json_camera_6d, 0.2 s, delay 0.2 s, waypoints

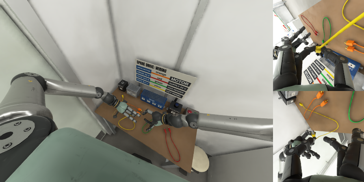R 62 188 662, -68 12 72, 31 94 13, 27, tips 0 -23 144, 23 93 137, 0 21 146, -23 93 137. L -20 180 696, 77 57 28, -29 -8 95, 9, tips 0 14 144, 23 -84 143, 0 -12 146, -23 -85 142. Base. Camera 813, 0 -65 -76
{"right": {"position": [0.062, 0.188, 0.662], "rotation": [0.665, -0.313, 0.678, 0.308, 0.942, 0.133], "gripper": 0.027, "thumb": [0.000, -0.023, 0.144], "index": [0.023, 0.093, 0.137], "middle": [0.000, 0.021, 0.146], "ring": [-0.023, 0.093, 0.137]}, "left": {"position": [-0.020, 0.180, 0.696], "rotation": [-0.565, 0.818, -0.108, -0.293, -0.076, 0.953], "gripper": 0.009, "thumb": [0.000, 0.014, 0.144], "index": [0.023, -0.084, 0.143], "middle": [0.000, -0.012, 0.146], "ring": [-0.023, -0.085, 0.142]}, "base": [0.000, 0.000, 0.000]}

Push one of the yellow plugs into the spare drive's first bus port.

{"right": {"position": [0.098, 0.189, 0.636], "rotation": [0.663, -0.313, 0.680, 0.308, 0.942, 0.134], "gripper": 0.028, "thumb": [0.000, -0.024, 0.144], "index": [0.023, 0.102, 0.130], "middle": [0.000, 0.022, 0.146], "ring": [-0.023, 0.102, 0.130]}, "left": {"position": [-0.020, 0.179, 0.694], "rotation": [-0.566, 0.817, -0.109, -0.291, -0.075, 0.954], "gripper": 0.000, "thumb": [0.000, -0.010, 0.130], "index": [0.023, -0.088, 0.140], "middle": [0.000, 0.027, 0.120], "ring": [-0.023, -0.081, 0.144]}, "base": [0.001, 0.000, 0.001]}
